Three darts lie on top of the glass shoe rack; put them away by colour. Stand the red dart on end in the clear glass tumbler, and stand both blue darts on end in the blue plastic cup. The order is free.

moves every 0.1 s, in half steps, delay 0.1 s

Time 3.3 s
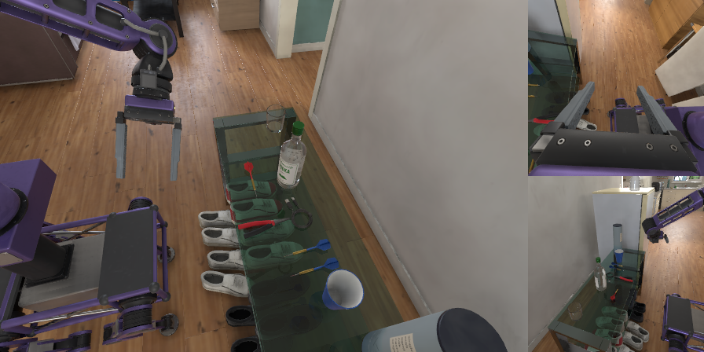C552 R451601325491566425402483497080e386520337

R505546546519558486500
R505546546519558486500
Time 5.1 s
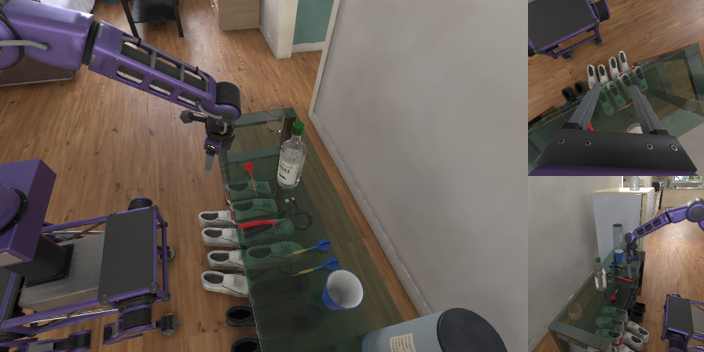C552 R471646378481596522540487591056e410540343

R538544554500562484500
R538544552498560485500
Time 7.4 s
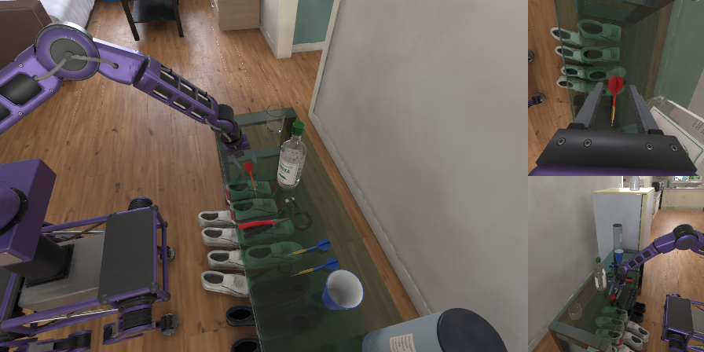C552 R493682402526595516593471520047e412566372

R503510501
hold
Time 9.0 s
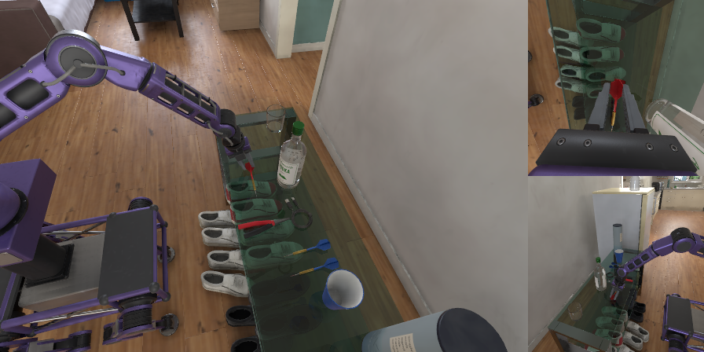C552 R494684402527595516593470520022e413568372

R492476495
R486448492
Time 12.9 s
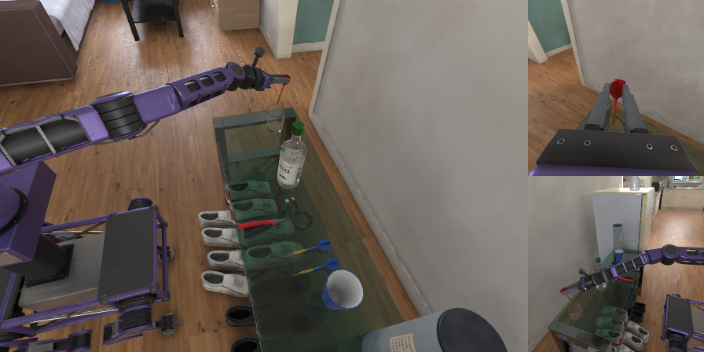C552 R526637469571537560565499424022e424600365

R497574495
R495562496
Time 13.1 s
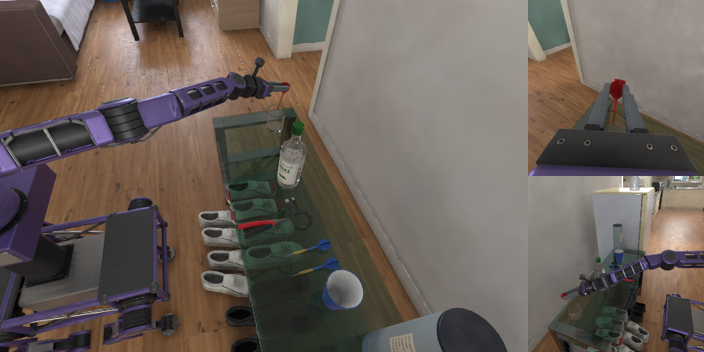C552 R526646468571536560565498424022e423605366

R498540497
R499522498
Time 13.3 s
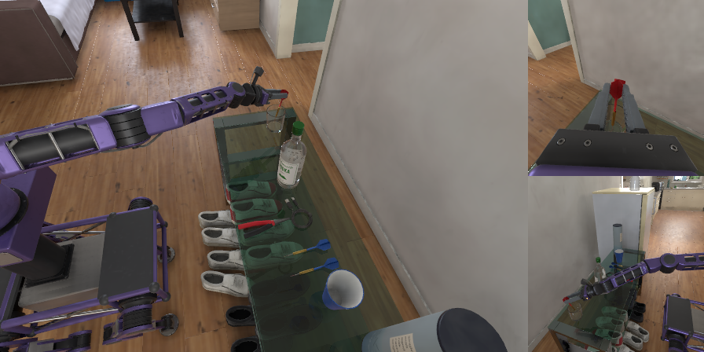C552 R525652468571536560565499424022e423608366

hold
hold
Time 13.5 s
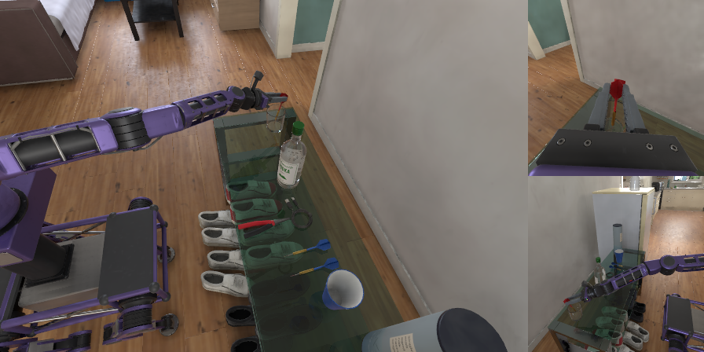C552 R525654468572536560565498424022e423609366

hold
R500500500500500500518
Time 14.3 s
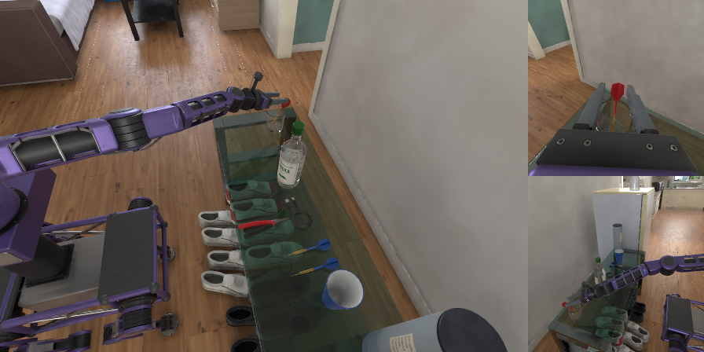C552 R525654468572536560565498424040e423609366

R488484488
R475464475
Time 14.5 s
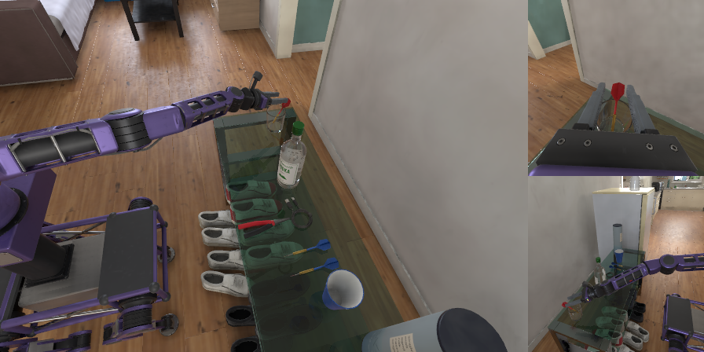C552 R524652467572536560564499424040e425606362

R462450460
R452446433498502504500
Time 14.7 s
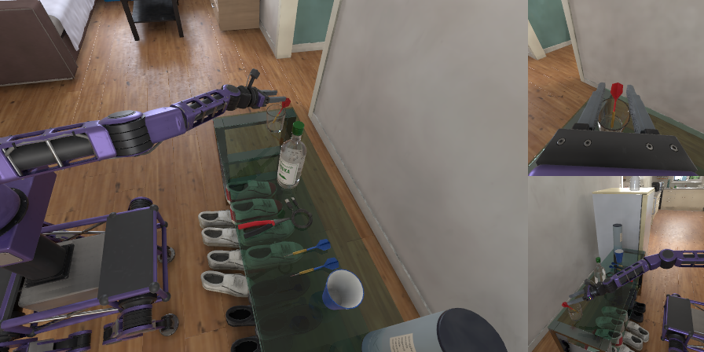C552 R520647463572536560564498423040e430601352

R449458409494506509500
R454474390490510511500
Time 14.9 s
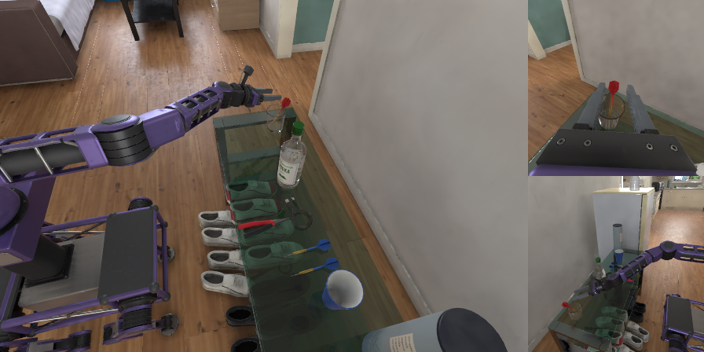C552 R515642453572539557563499422040e433593339

R462490380488512512505e508442394
R471502375488512512500
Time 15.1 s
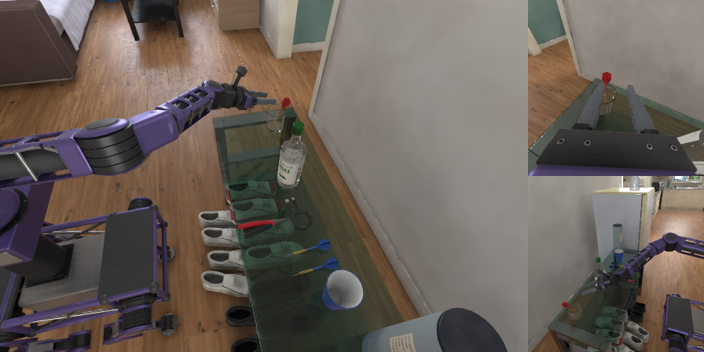C552 R510640440573544552559498419042e434586328

R481508373488512514500
R491512370488514514500
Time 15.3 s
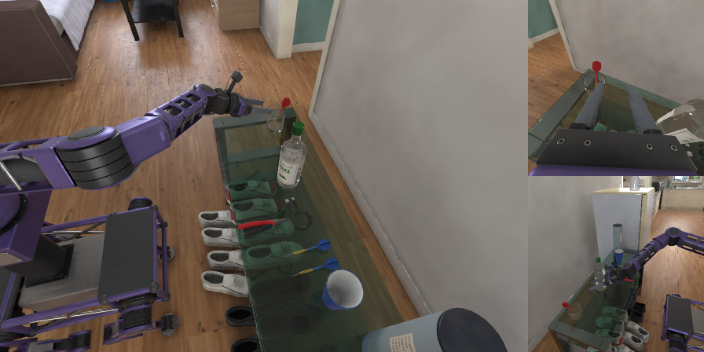C552 R508641427573549547556497417045e434581318

R498514370487514513500
R508520371487514513500
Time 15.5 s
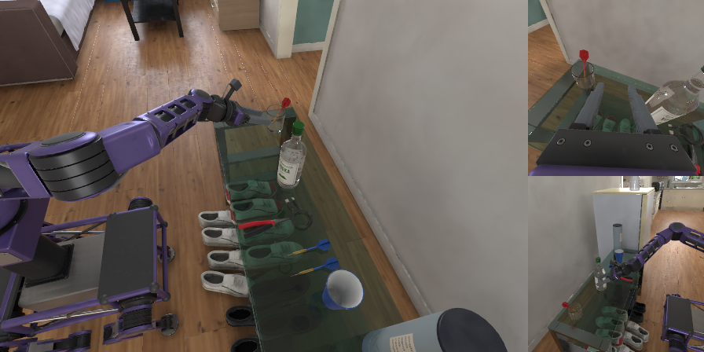C552 R507642413573554541551496414045e432576309

R516522373487514513500e478466436
R524524373488514512500e479474443
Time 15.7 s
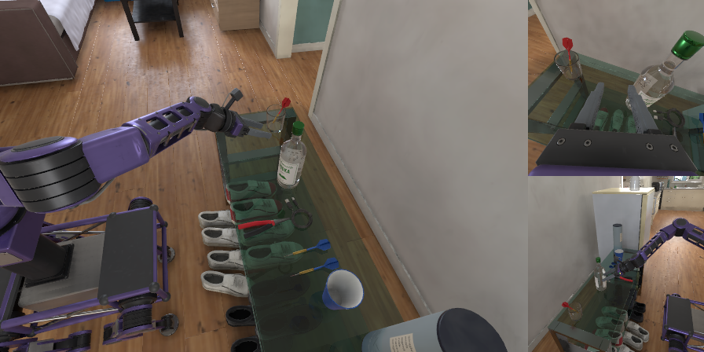C552 R509644399573559535547494412045e429572302

R526524374488514512505e479476450
R534526379488514512500e482480462
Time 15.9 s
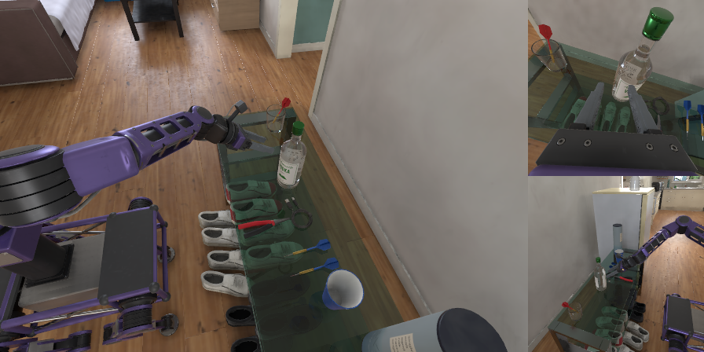C552 R512646385572563529543492410045e427570296

R540526382488514512500e484484470
R547528385488514512500e491494477
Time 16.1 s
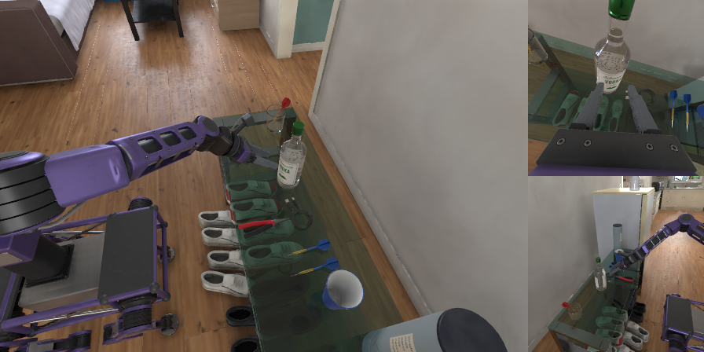C552 R516649373570567523539490408045e425568293

R552530386488514512505e495502484
R558534392490512511505e501514490
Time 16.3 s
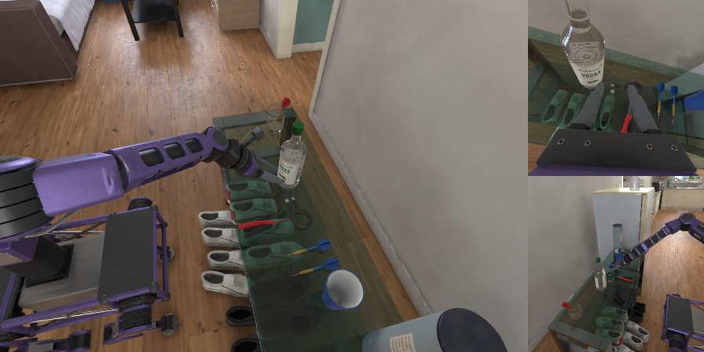C552 R522653360568571516535488407050e425569291

R562534394489512509497e507524496
R568538400489512509500e513542499
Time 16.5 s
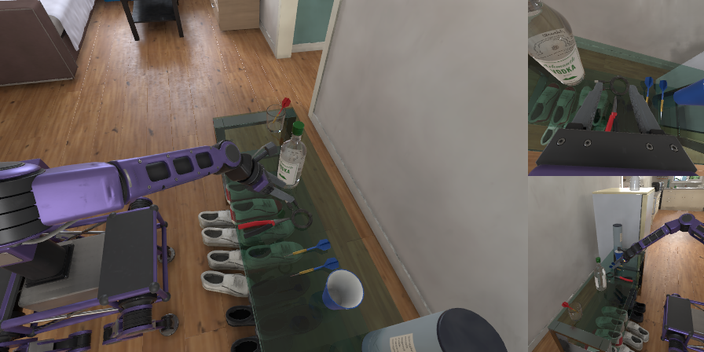C552 R528656348566574510531486406047e425571290

R572542407491512508500
R573550416491512508500
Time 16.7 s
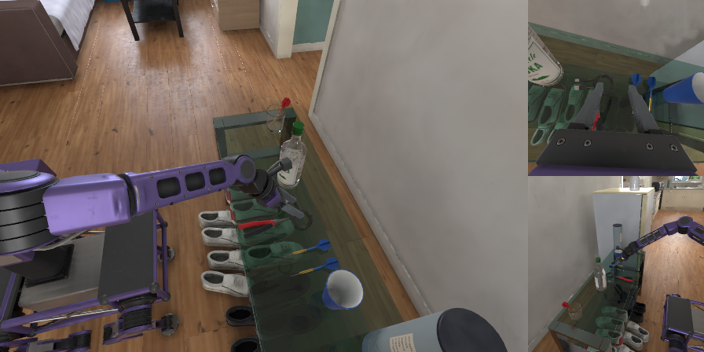C552 R536661338564577505527484405047e427577291

R569550432491510505500
R551546457494506501500
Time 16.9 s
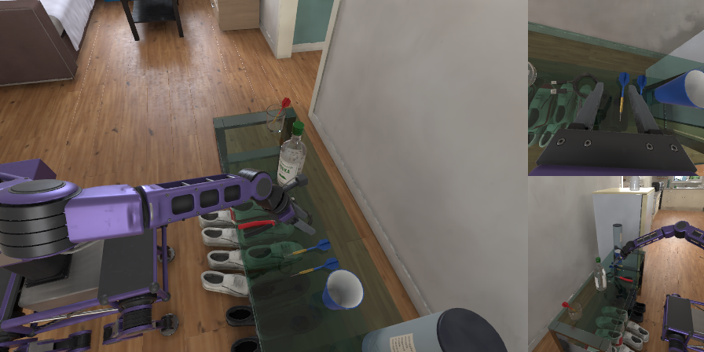C552 R544667330562579500524482405047e430585294

R531536481496504500500
R516518495
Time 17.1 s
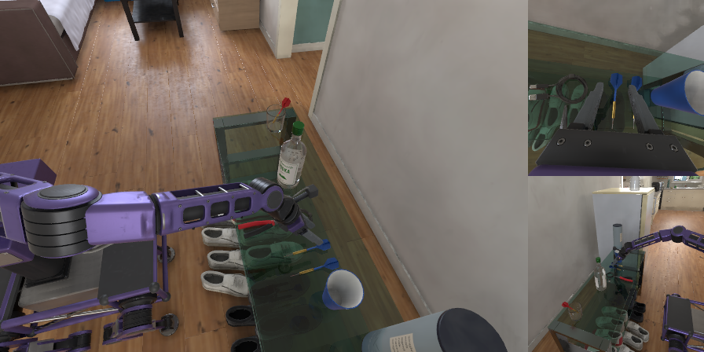C552 R547671328561579498523480405047e432591297

R504506500
hold
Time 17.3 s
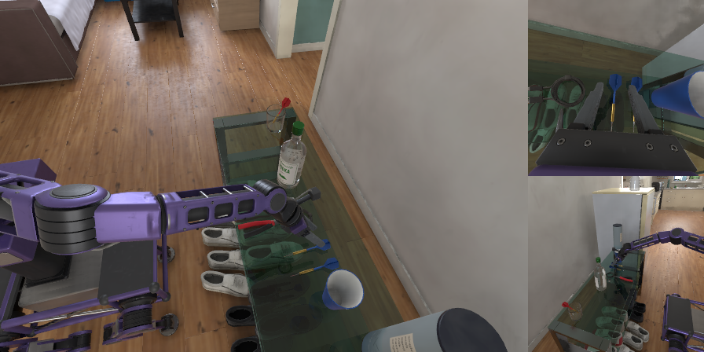C552 R548672328561579498523480405047e432592297

hold
R507510500
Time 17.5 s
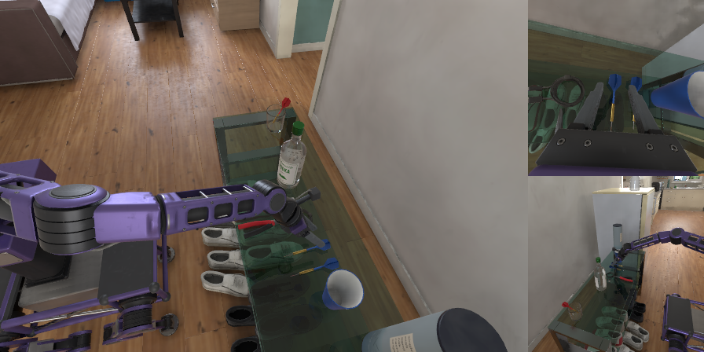C552 R548672328561579498523480405047e432591297

R517522501
R528538504502500499500
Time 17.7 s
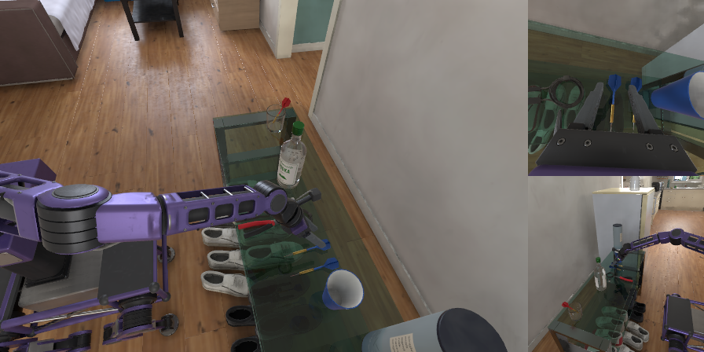C552 R550674328561579498523480405047e433595299

R534544503
R535544500
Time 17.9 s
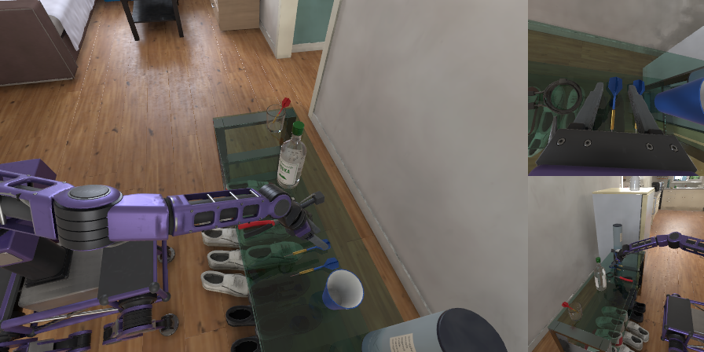C552 R553679328561579499523481405047e434602304

R529534498499500498500
R521524499
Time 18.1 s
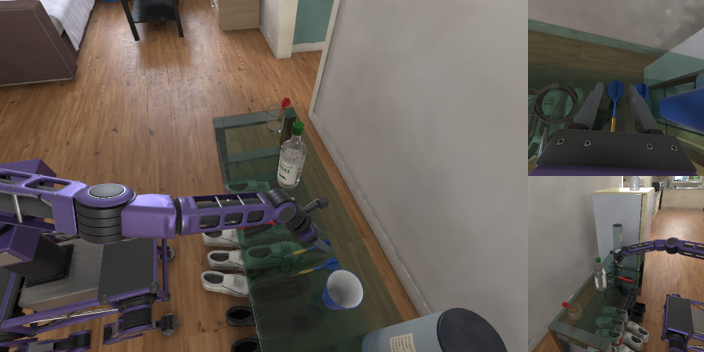C552 R557683328562579499523481405047e434609311

R513516499
hold
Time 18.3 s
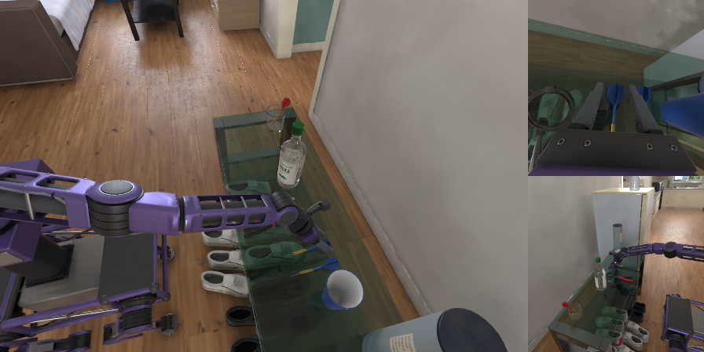C552 R558685328562579499523480405047e434613315

hold
hold
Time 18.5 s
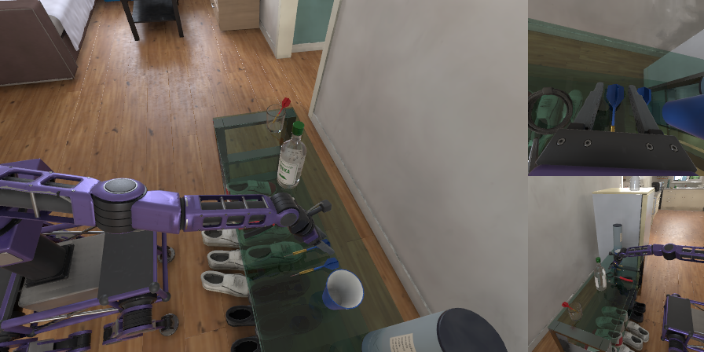C552 R558685328562578498523480405047e434613316

R501502502500500500471
hold
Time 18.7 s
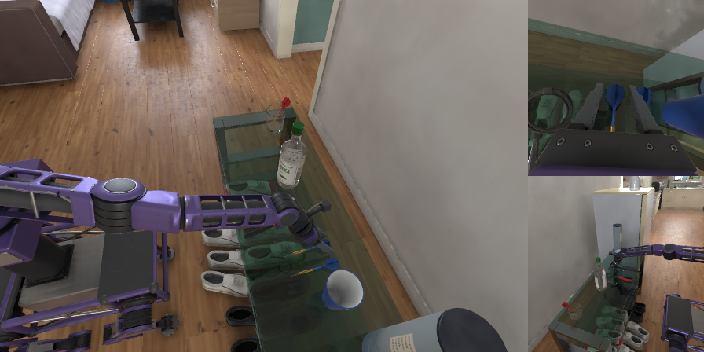C552 R558685328562578498523480405041e434613316

hold
hold
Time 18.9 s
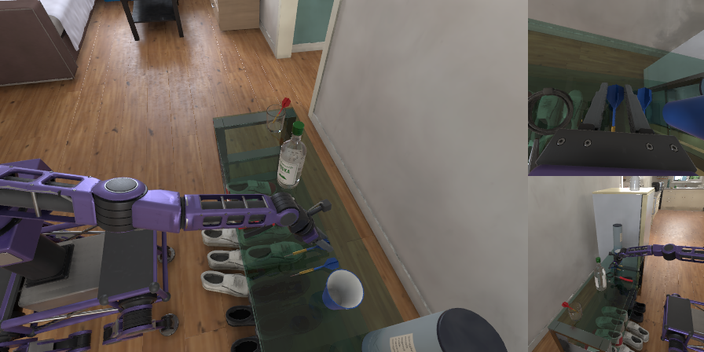C552 R558685328562578498523480405030e434614317

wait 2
R487480501
R472464501
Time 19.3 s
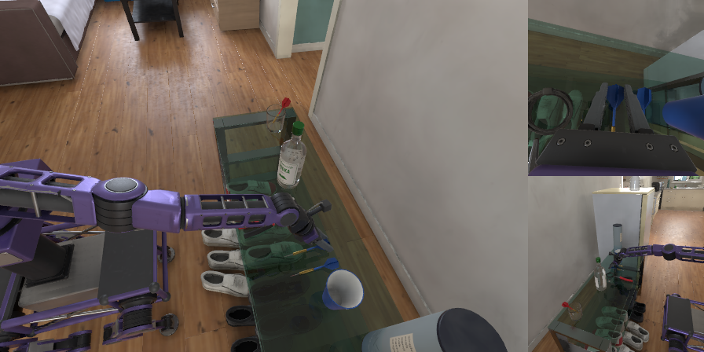C552 R558685328562578498523480405030e434610313

R460450496
R451444504
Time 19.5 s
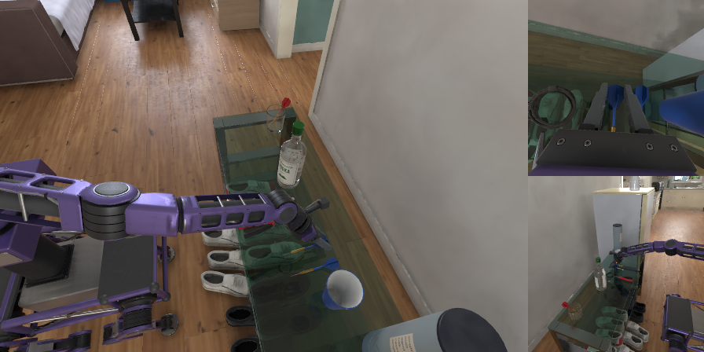C552 R555680328562578498522480405030e434601304

R458450500
hold
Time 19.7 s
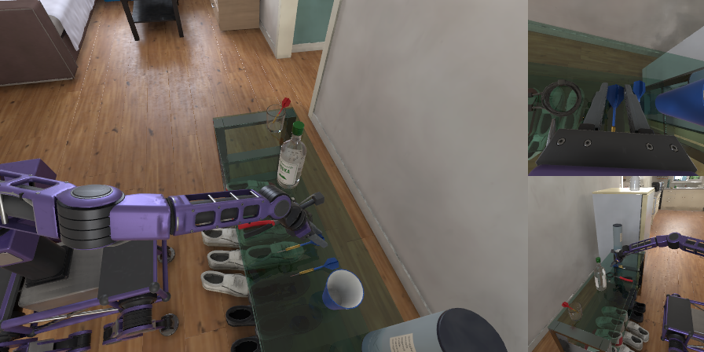C552 R549674328563578498522480405030e432592298

hold
R501500502
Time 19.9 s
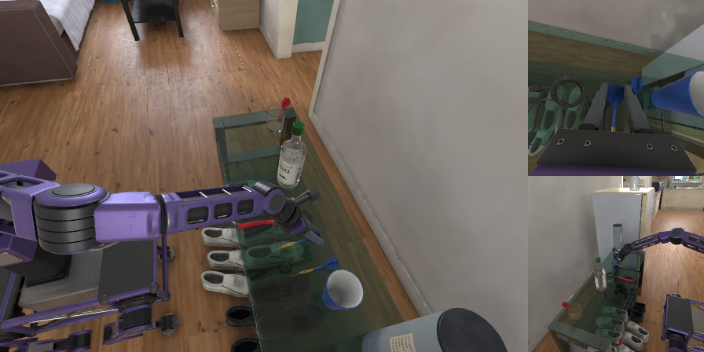C552 R548672328562578498522480405030e432592298

hold
hold
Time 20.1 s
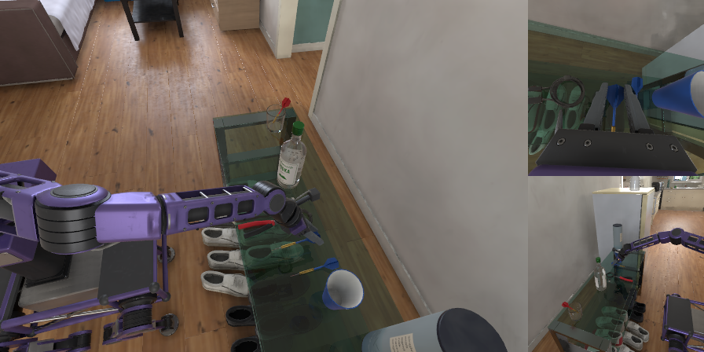C552 R548672328562578498522480405030e432592298

R496484498501502497500
R494466494500506496500
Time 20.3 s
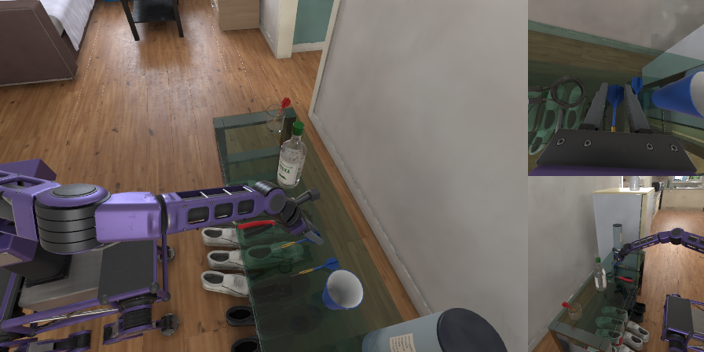C552 R548672328562578498522480405030e432590297

R497446483498512489500
R498436473500520484500e486446485
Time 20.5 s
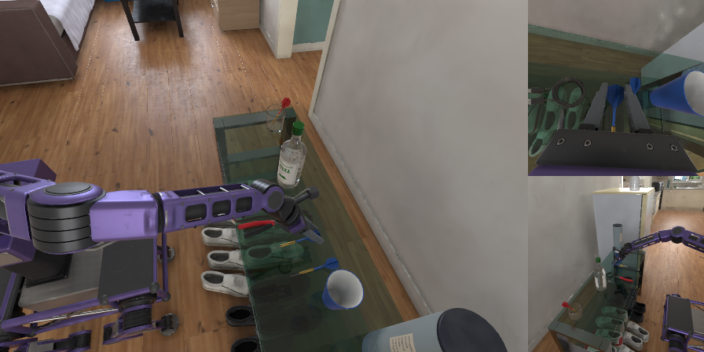C552 R547667327564577496519479404030e431585296

R500432462501524478500
R505434455501528474500
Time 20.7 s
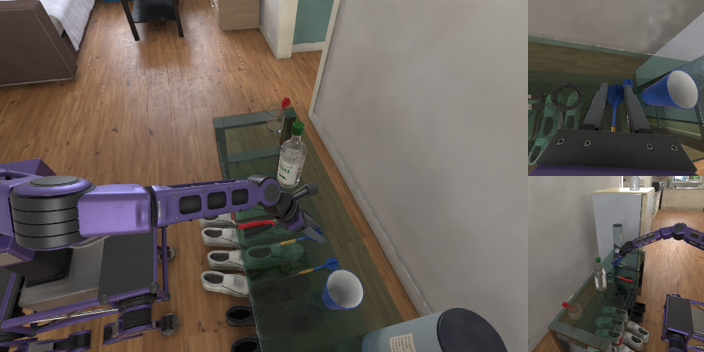C552 R547660324569572491509478403030e429579294

R509436445500530469500
R512434439503532466500
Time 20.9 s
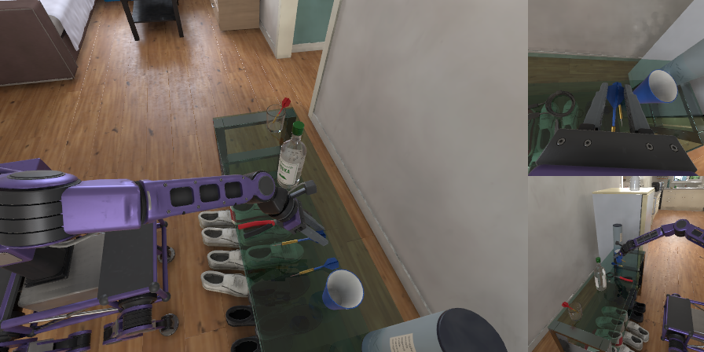C552 R548653318575564483497478403030e428575294

R516432434504532460500
R517428429503534456500
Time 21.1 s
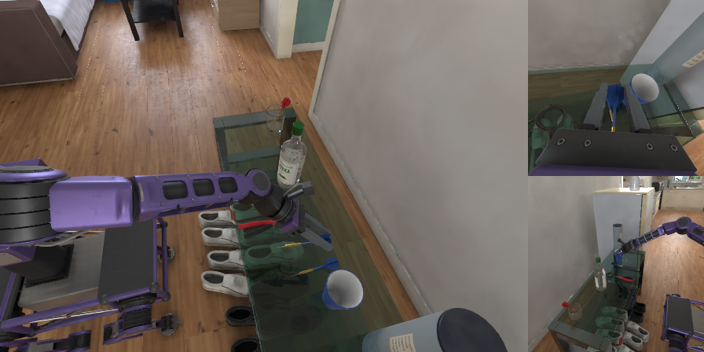C552 R550645311580554474482481404030e427573292

R519428423504532453500
R521428419505530450500
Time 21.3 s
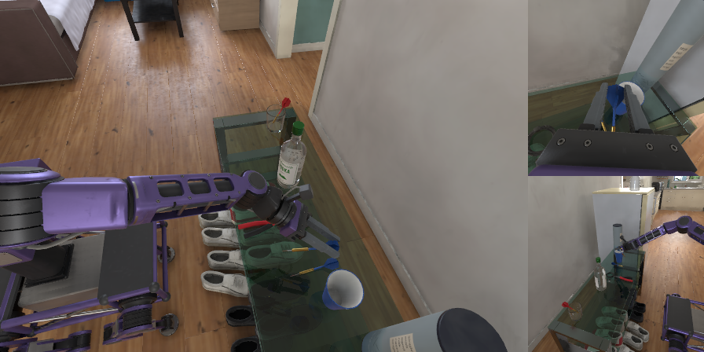C552 R552637303584540465467486407030e426573291

R526432419506526452500
R529436424503522456500
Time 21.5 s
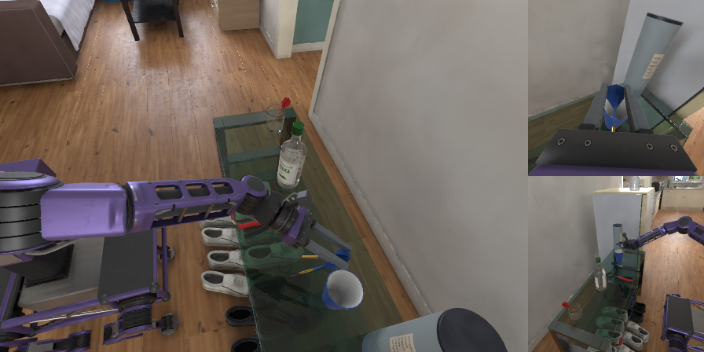C552 R554630295586525456456495410030e427576290

R525452441503514470500
R519472465502506485500
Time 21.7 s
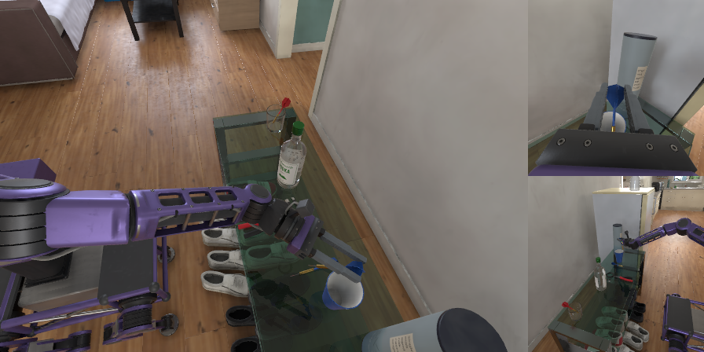C552 R557623287586513450449503414030e427579290

R510488482500502493500
hold
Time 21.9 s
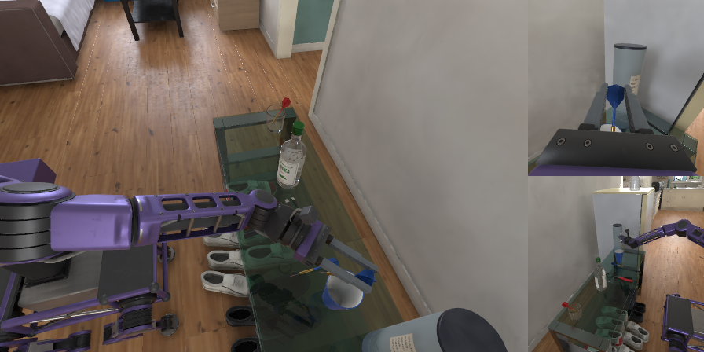C552 R559621283585510449448506415030e428580290

hold
hold
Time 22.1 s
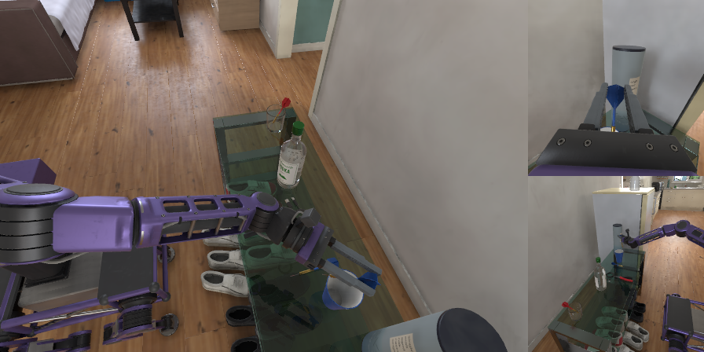C552 R559621283585509449448506415030e428580290

R504500500497500495500
R510498497492500486500
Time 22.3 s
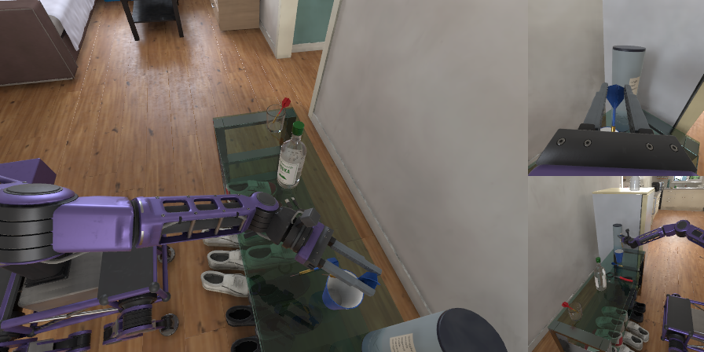C552 R559621283585508449448506415030e428581290

R517500494484500474500
R524502493479498466500
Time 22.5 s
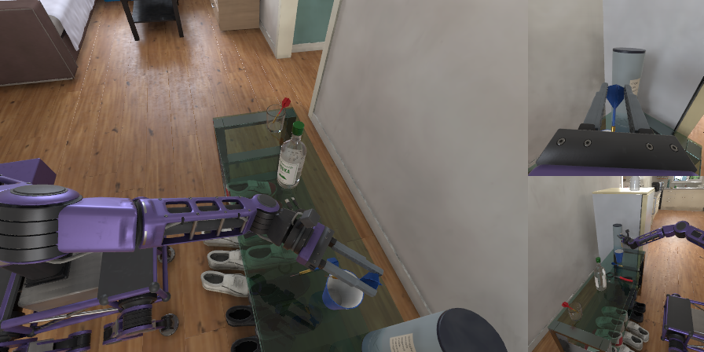C552 R560620283586501448449506415030e430586292

R518526496479498469500
R509548499483498475500
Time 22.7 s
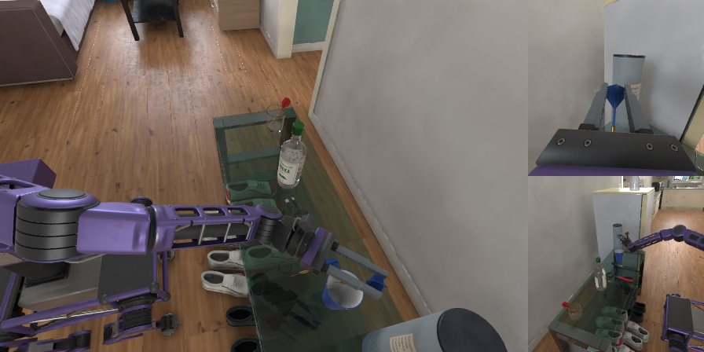C552 R563621282585486450450506414030e432595296

R499568503491500485500
R493578504
